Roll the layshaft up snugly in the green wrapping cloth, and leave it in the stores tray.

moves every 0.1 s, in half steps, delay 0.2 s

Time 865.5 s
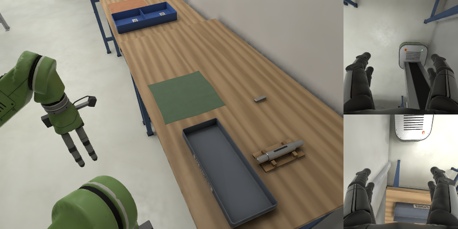C547 R474628275502600504450498587126t518426647i518574647m482574647r482426647e417590227 L422623349501600501551500414126t518574647i518426647m482426647r482574647e360587309

hold
B501502499
B505507498
R498500501 L498500501 B511514496
B517521494
R501500510 B522528492
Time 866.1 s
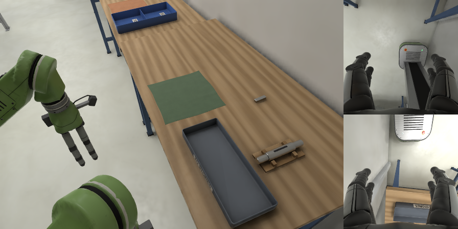C547 R474628276502600504450497587126t518426647i518574647m482574647r482426647e417590228 L422623350501600501550501414126t518574647i518426647m482426647r482574647e360587310

B526535491
B531541489
B535545488
B538549486
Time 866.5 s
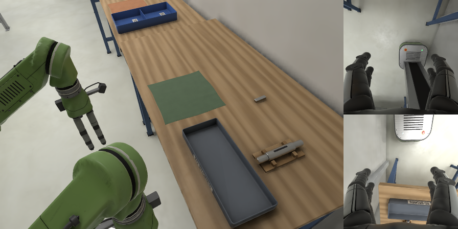C547 R476628290502600504452497588126t518426647i518574647m482574647r482426647e418590242 L426623366501600501548500412126t518574647i518426647m482426647r482574647e363587324

B540552485
B542555485
B544556485
B544557484
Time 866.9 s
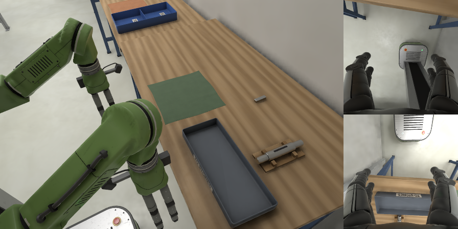C547 R481628313502600504456497590126t518426647i518574647m482574647r482426647e421590265 L434623390501600501545500410126t518574647i518426647m482426647r482574647e369587350

B544557484
B543556484
B541553485
B539550486
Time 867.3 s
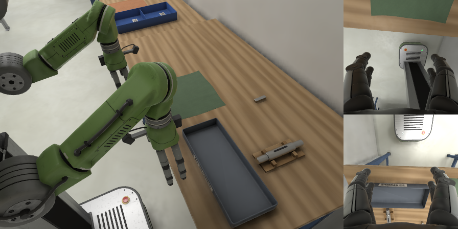C547 R488628338502600503460498592126t518426647i518574647m482574647r482426647e425590293 L444623418501600501540500409126t518574647i518426647m482426647r482574647e378587380

B536547487
B532542488
B528537490
B523530492
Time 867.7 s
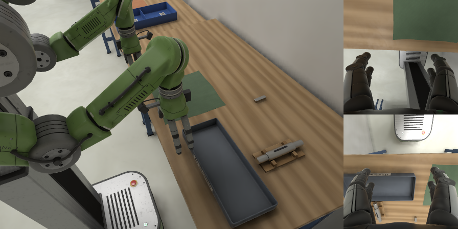C547 R495628362502600503465498593126t518426647i518574647m482574647r482426647e431590323 L456623444501600500536500407126t518574647i518426647m482426647r482574647e388586413

B518524493
B513517495
B508510497
hold
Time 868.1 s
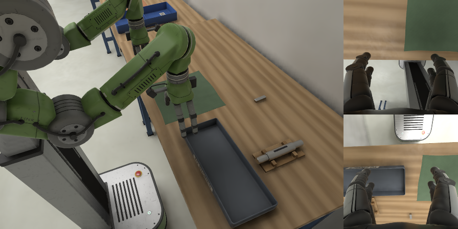C547 R499628372502600503466498594126t518426647i518574647m482574647r482426647e434590333 L461623455501600500534500406126t518574647i518426647m482426647r482574647e392586424

hold
hold
hold
hold
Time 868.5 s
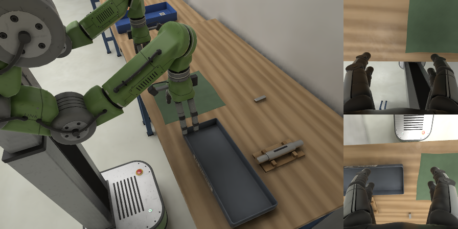C547 R499628373502600503467498594126t518426647i518574647m482574647r482426647e434590336 L461623456501600501534500406126t518574647i518426647m482426647r482574647e393586427

hold
R508500498t500504500i500496500m500496500r500504500
R518500492t500510500i500490500m500490500r500510500
R537500484t500511500i500489500m500489500r500511500
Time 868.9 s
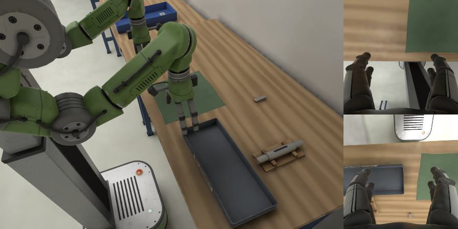C547 R499628373502600503467498594126t518426647i518573647m482573647r482427647e435590336 L461623456501600500534500406126t518574647i518426647m482426647r482574647e394587427

R553502477t500510500i500489500m500489500r500511500
R566502471t500507500i500489500m500489500r500511500
R570504469500498500500t500505500i500489500m500489500r500511500
R573502471t500505500i500489500m500489500r500511500
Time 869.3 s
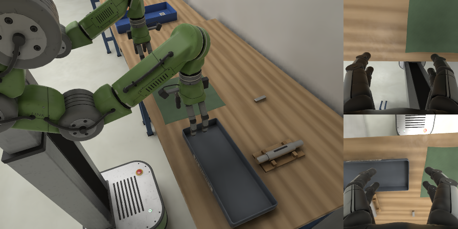C547 R508629370502600503467497594103t518440647i518559647m482559647r482441647e440590339 L461623456501600501534500406126t518574647i518426647m482426647r482574647e394587427

R573502471499498498500t500506500i500489500m500489500r500511500
R574502470t500508500i500496500m500496500r500504500
R574502470t500508500i500496500m500496500r500504500
R574504468i500500499m500500499r500500499
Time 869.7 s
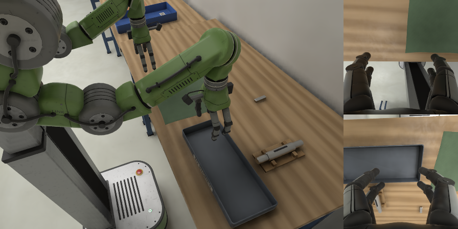C547 R526630363501600504465497594081t518449647i518546647m482546647r482454647e455589342 L462623456501600501534500406126t518574647i518426647m482426647r482574647e394587427

R574504468499498496500t500505500i500485499m500485499r500515499
R574504470t500499500i500498500m500498500r500502500
R573504471t500502499
R573502471
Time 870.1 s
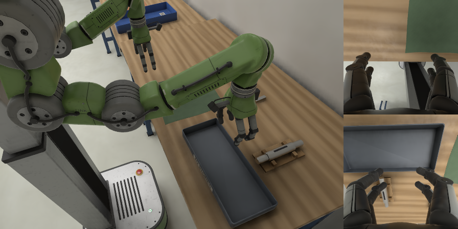C547 R540631357501600503465498593067t518455647i518538646m482538646r482462646e465588343 L462623456501600501534500406126t518574647i518426647m482426647r482574647e394587427

R571500471499498498500r500497500
R567500473t500501500
R560502477i500501500m500501500
R543500482
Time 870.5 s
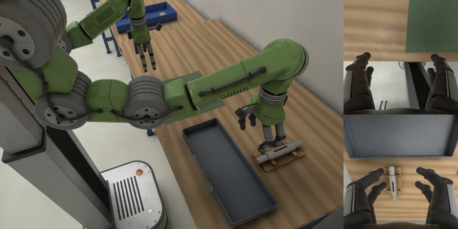C547 R555631351501600503464498593070t518457646i518542647m482542647r482458647e479586342 L462623456501600501534500406126t518574647i518426647m482426647r482574647e393587427

R524498488
R509498495
hold
hold
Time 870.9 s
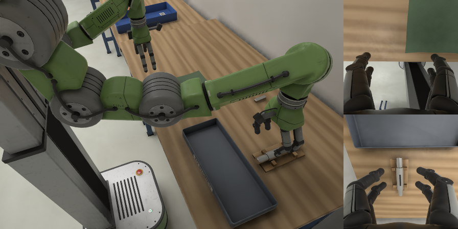C547 R564632347501600503464498593070t518457646i518543647m482543647r482457647e488583341 L462623456501600501534500406126t518574647i518426647m482426647r482574647e393586427

hold
hold
hold
hold
R496498501
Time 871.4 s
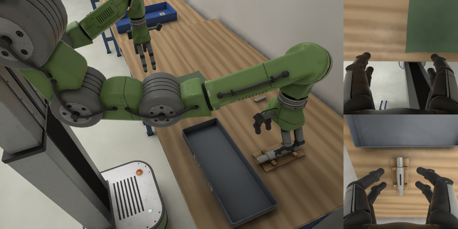C547 R564632347502600503464498593070t518457646i518543647m482543647r482457647e488583341 L462623456501600501534500406126t518574647i518426647m482426647r482574647e393586427

hold
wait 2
R507504502t500505501i500495500m500495500r500505500
R516512503
R528522508502500499500t500505500i500495500m500495500r500505500
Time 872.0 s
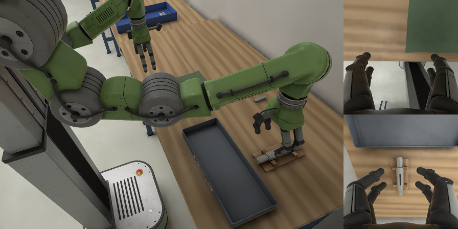C547 R564632347502600503464498593068t518458647i518542647m482542647r482458647e489583341 L462623456501600501534500406126t518574647i518426647m482426647r482574647e393586427

R533530511t500505500i500495500m500495500r500505500
R533536511t500504499i500494499m500494499r500506499
R528538510t500513497i500481496m500481496r500519496
R521540508t500503500i500496500m500496500r500504500
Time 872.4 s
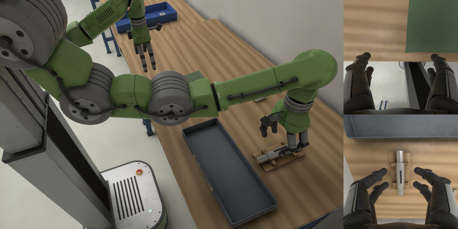C547 R571639349501600503463497593054t518465647i518535647m482535647r482465647e494583341 L462623456501600501534500406126t518574647i518426647m482426647r482574647e393587427

R513542507t500497501i500504501m500504501r500496501
R508546504
R505544503t500497500
R503536501
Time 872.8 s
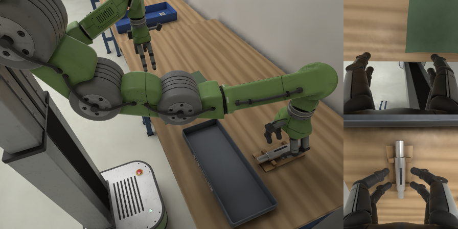C547 R575648351501600503463497593050t518467647i518532646m482532646r482468646e498584342 L462623456501600501534500406126t518574647i518426647m482426647r482574647e393586427

R500526500
R500514500
hold
hold
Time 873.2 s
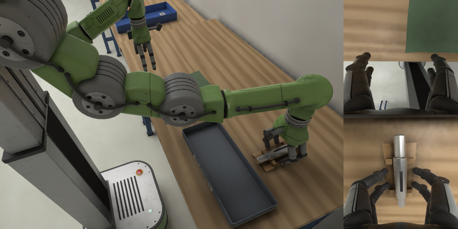C547 R576654351502600503464497593052t518466646i518534646m482534646r482466646e498586342 L462623456501600501534500406126t518574647i518426647m482426647r482574647e393586427

R496498499
hold
Rt500502500i500497500m500497500r500503500
Rt500505500i500495500m500495500r500505500
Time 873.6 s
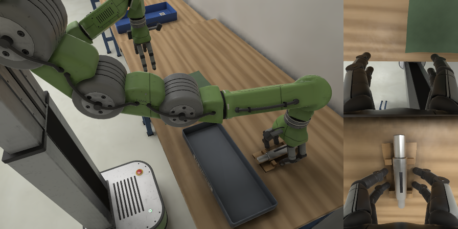C547 R576654351502600504464497593052t518466646i518534646m482534646r482466646e498586342 L462623456501600501534500406126t518574647i518426647m482426647r482574647e393586427

hold
Rt500505500i500495500m500495500r500505500
Rt500505500i500495500m500495500r500505500
Rt500505500i500495500m500495500r500505500
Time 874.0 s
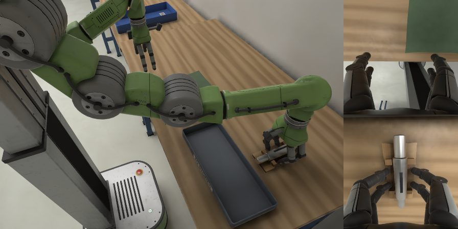C547 R576654351502600504464497593042t518471646i518529647m482529647r482471647e498586342 L462623456501600501534500406126t518574647i518426647m482426647r482574647e393586427

Rt500505500i500495500m500495500r500505500
Rt500505500i500495500m500495500r500505500
Rt500505500i500495500m500495500r500505500
Rt500504500i500495500m500495500r500505500
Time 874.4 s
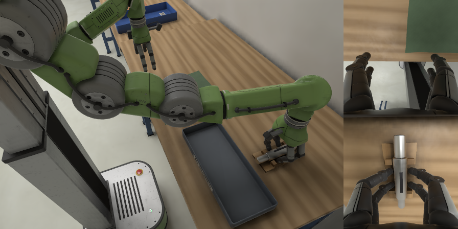C547 R576654351502600504464497593031t518477646i518523647m482523647r482476647e498586342 L462623456501600501534500406126t518574647i518426647m482426647r482574647e393586427

Rt500499500i500495500m500495500r500505500
Rt500506498i500491497m500491497r500509497
Rt500520491i500473487m500473487r500527487
Rt500531484i500459475m500459475r500542474
Rt500533482i500456472m500456472r500545471
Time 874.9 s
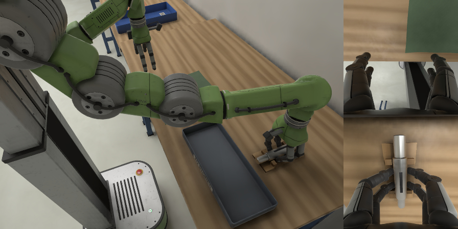C547 R576654351502600504464497593024t518479646i518519647m482520647r482480647e498586342 L462623456501600501534500406126t518574647i518426647m482426647r482574647e393586427

Ri500457472m500457472
R498494501r500543472
Rt500531483
hold
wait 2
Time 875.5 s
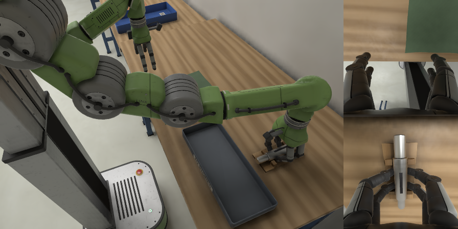C547 R576655351502600504464497593020t518482645i518518646m482518646r482482646e498586342 L462623456501600501534500406126t518574647i518426647m482426647r482574647e393586427

R498492501
R498490501
hold
R498490501
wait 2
R496490501 Lt500496500i500504500m500504500r500496500
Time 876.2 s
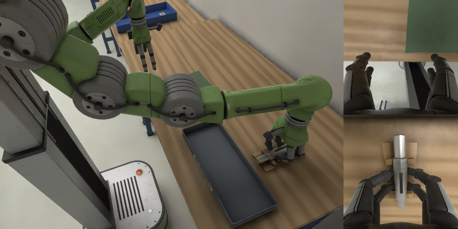C547 R576654351502600504464497593020t518482645i518518646m482518646r482482646e498586342 L462623456501600501534500406126t518574647i518426647m482426647r482574647e393586427

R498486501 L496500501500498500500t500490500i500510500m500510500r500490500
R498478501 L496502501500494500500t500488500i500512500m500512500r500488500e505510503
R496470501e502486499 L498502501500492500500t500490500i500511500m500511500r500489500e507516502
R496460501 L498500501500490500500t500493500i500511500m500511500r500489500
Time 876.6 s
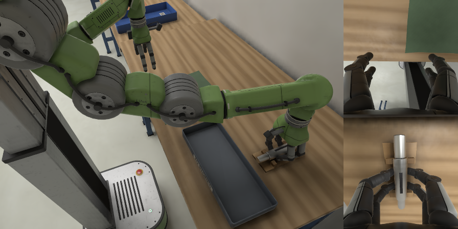C547 R576652351502600504463497593020t518482645i518518646m482518646r482482646e498586342 L462623455500600501536500407112t518564647i518436647m482436647r482564647e393587427

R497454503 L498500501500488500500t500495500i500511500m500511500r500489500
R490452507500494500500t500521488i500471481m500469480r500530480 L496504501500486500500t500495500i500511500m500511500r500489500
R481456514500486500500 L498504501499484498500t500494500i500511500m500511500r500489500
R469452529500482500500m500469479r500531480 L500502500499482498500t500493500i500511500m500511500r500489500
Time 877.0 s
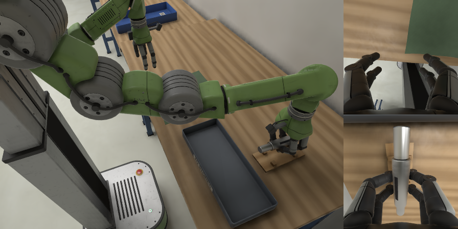C547 R576646351502600504463497593000t518494641i518503639m482505640r482495640e498583342 L462624455500600501542501409093t518556647i518448647m482448647r482552647e394589427

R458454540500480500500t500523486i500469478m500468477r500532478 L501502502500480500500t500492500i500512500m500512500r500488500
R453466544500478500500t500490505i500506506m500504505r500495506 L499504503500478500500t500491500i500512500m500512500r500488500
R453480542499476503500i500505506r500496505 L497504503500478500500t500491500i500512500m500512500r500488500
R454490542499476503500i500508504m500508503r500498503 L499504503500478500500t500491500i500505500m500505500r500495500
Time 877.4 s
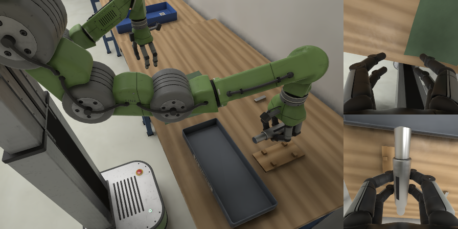C547 R568637358503600504449498586000t518492643i518504642m482506643r482494643e491584345 L462625455500600501556500417066t518546647i518463647m482463647r482537647e395591427

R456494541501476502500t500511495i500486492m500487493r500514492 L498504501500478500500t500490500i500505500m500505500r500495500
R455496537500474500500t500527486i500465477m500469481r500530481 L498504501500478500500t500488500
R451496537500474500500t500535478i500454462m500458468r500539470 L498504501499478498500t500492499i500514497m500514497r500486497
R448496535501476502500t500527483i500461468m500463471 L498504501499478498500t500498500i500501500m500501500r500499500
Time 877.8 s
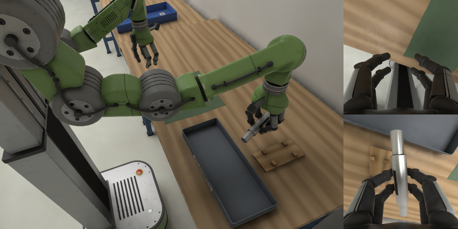C547 R559636366502600504436498577007t518487646i518510646m482507645r482495644e486586347 L462626455500600501568501426049t518535647i518470647m482470647r482530647e395592427

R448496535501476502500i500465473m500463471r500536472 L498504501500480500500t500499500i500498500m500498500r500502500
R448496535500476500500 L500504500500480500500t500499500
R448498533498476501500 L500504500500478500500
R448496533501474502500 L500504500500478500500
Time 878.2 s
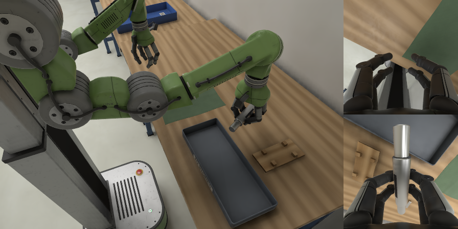C547 R549636373501600504423498564000t518494643i518502643m482505644r482496643e477588349 L462627455500600500578500438040t518529647i518473646m482473646r482527646e396593428

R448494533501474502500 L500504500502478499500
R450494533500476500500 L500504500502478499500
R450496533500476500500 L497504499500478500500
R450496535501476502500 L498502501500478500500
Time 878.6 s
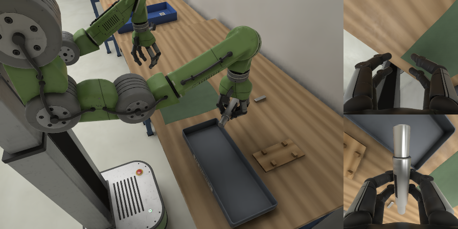C547 R538637380500600504413498549000t518494643i518502643m482505644r482496643e469590350 L462628455500600501587501451040t518528647i518472646m482472646r482528646e396595428

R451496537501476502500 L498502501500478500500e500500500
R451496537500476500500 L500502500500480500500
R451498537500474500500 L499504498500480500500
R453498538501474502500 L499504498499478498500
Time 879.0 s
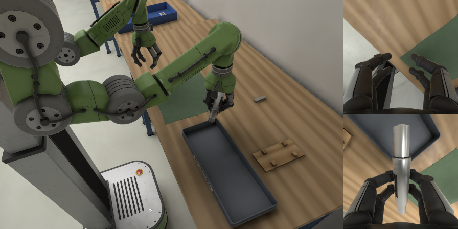C547 R527637388500600504406498533000t518494643i518502643m482505644r482496643e463590350 L462629455500600501594501466040t518528647i518472646m482472646r482528646e397596428

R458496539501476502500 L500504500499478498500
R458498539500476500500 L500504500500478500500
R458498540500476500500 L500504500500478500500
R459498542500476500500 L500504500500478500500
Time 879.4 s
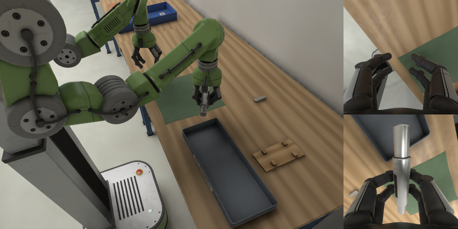C547 R518637395498600504401498515000t518494643i518502643m482505644r482496643e458591351 L463630455500600501598500481040t518528647i518472646m482472646r482528646e397598428

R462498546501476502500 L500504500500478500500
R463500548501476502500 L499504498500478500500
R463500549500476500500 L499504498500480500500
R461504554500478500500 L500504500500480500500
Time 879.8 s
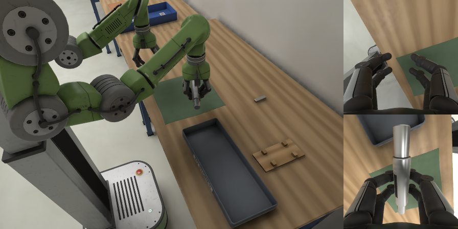C547 R508638406498600503400498495000t518494643i518502643m482505644r482496643e455591354 L463631454500600501600500500040t518528647i518472646m482472646r482528646e398599428

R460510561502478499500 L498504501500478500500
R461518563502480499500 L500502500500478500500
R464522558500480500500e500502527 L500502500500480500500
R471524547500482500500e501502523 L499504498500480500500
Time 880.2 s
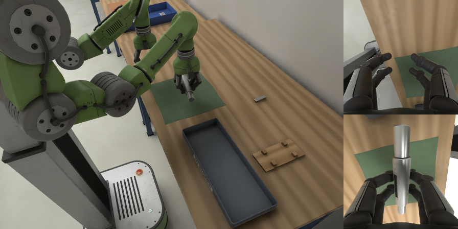C547 R501641416498600503402498481000t518494643i518502643m482505644r482496643e455592357 L464632454499600500599501513040t518528647i518472646m482472646r482528646e398601429

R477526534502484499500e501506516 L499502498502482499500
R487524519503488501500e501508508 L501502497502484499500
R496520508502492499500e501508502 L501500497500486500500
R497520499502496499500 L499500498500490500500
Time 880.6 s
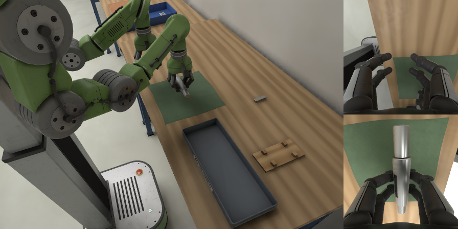C547 R496647426497600502405498468000t518494643i518502643m482505644r482496643e455593362 L464633454499600501596500527040t518528647i518472646m482472646r482528646e399602429

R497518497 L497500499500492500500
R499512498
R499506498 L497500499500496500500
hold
